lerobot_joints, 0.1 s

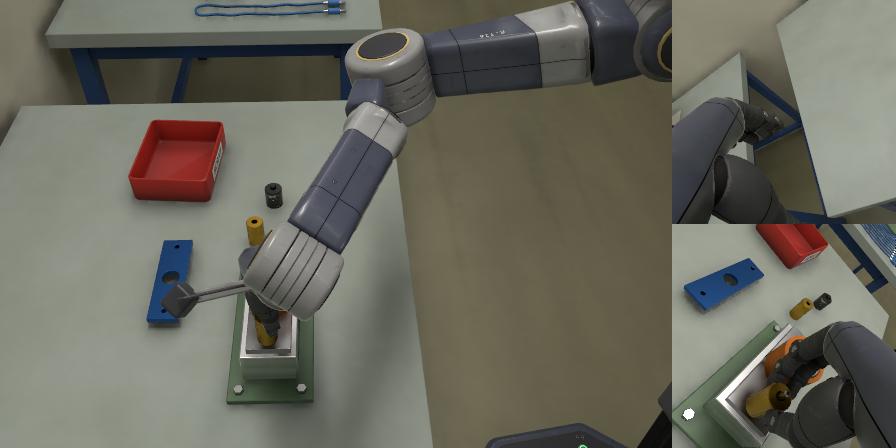R joints 10 74 -85 67 48 -116 135, 540 -128 118, 0 0 -100, 11 -99 0, 15, tips 13 31 124, 24 62 126, 5 59 124, -10 43 56, -22 42 50. L joints 69 61 -48 123 59 -107 25, 413 303 276, 0 0 -100, -100 0 0, 96, tips 15 12 123, 21 -106 124, 4 -106 125, -13 -107 122, -28 -104 102. Torso joints 612. Base. Camera 540 359 760, -12 -69 -71, -98 18 -1
{"right_j1.pos": 9.6, "right_j2.pos": 74.4, "right_j3.pos": -85.4, "right_j4.pos": 66.5, "right_j5.pos": 48.3, "right_j6.pos": -115.7, "right_j7.pos": 134.7, "right_grip.pos": 15, "right_thumb_x.pos": 13.3, "right_thumb_y.pos": 31.3, "right_thumb_z.pos": 124.4, "right_index_x.pos": 24.2, "right_index_y.pos": 62.3, "right_index_z.pos": 125.8, "right_middle_x.pos": 5.4, "right_middle_y.pos": 59.4, "right_middle_z.pos": 124.2, "right_ring_x.pos": -10.1, "right_ring_y.pos": 43.2, "right_ring_z.pos": 55.8, "right_little_x.pos": -22.2, "right_little_y.pos": 42.4, "right_little_z.pos": 50.5, "left_j1.pos": 69.0, "left_j2.pos": 60.9, "left_j3.pos": -47.8, "left_j4.pos": 122.8, "left_j5.pos": 58.7, "left_j6.pos": -107.2, "left_j7.pos": 25.4, "left_grip.pos": 100, "left_thumb_x.pos": 15.0, "left_thumb_y.pos": 12.0, "left_thumb_z.pos": 123.1, "left_index_x.pos": 21.1, "left_index_y.pos": -105.7, "left_index_z.pos": 124.2, "left_middle_x.pos": 4.0, "left_middle_y.pos": -106.2, "left_middle_z.pos": 125.3, "left_ring_x.pos": -12.5, "left_ring_y.pos": -106.9, "left_ring_z.pos": 121.5, "left_little_x.pos": -28.2, "left_little_y.pos": -104.4, "left_little_z.pos": 102.2, "t1.pos": 612.4, "forward.pos": 0.0, "left.pos": 0.0, "turn_left.pos": 0.0}

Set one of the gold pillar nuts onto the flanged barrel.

{"right_j1.pos": 5.8, "right_j2.pos": 79.2, "right_j3.pos": -91.3, "right_j4.pos": 57.0, "right_j5.pos": 62.1, "right_j6.pos": -115.1, "right_j7.pos": 147.2, "right_grip.pos": 0, "right_thumb_x.pos": 14.8, "right_thumb_y.pos": 38.8, "right_thumb_z.pos": 121.9, "right_index_x.pos": 23.2, "right_index_y.pos": 57.8, "right_index_z.pos": 124.8, "right_middle_x.pos": 5.5, "right_middle_y.pos": 57.5, "right_middle_z.pos": 123.8, "right_ring_x.pos": -10.2, "right_ring_y.pos": 43.3, "right_ring_z.pos": 55.7, "right_little_x.pos": -21.7, "right_little_y.pos": 41.9, "right_little_z.pos": 50.8, "left_j1.pos": 69.0, "left_j2.pos": 60.9, "left_j3.pos": -47.9, "left_j4.pos": 122.9, "left_j5.pos": 58.6, "left_j6.pos": -107.2, "left_j7.pos": 25.5, "left_grip.pos": 100, "left_thumb_x.pos": 15.0, "left_thumb_y.pos": 12.0, "left_thumb_z.pos": 123.1, "left_index_x.pos": 21.1, "left_index_y.pos": -105.7, "left_index_z.pos": 124.2, "left_middle_x.pos": 4.0, "left_middle_y.pos": -106.2, "left_middle_z.pos": 125.3, "left_ring_x.pos": -12.6, "left_ring_y.pos": -106.9, "left_ring_z.pos": 121.5, "left_little_x.pos": -28.2, "left_little_y.pos": -104.4, "left_little_z.pos": 102.2, "t1.pos": 612.8, "forward.pos": 0.2, "left.pos": 0.1, "turn_left.pos": 0.0}
